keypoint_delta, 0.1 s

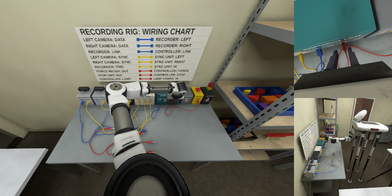R 198 577 533, 1 91 41, 100 0 -2, 31. Base. Head 0 46. Camera 669, 0 72 70, 100 0 0

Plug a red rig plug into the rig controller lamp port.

R474481469518499508516499489 B500500500 E501500
